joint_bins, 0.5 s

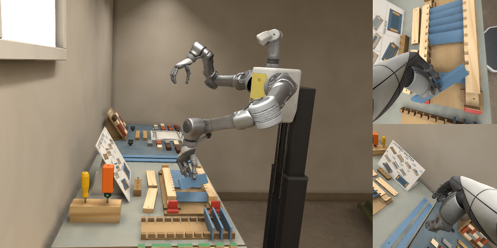R joints 40 77 -2 139 83 -96 50, 503 -322 1366, 0 0 -100, 98 21 0, 62, tips 12 12 134, 25 90 136, 6 89 136, -11 90 131. L joints 47 68 -72 119 65 -64 7, 505 316 976, -26 40 -88, -50 72 48, 3, tips 17 -40 134, 26 -60 135, 7 -60 135, -11 -47 60. Torso joints 906. Base. Camera 748 1664 1475, -14 -97 -18, -99 14 6

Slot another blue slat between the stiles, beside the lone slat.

128 128 128 128 128 128 128 152 128 128 128 128 128 128 128 128 128 128 128 128 157 85 104 122 131 89 107 0 128 128 128 128 128 128 128 128 128 128 128 128 128 128 128 128
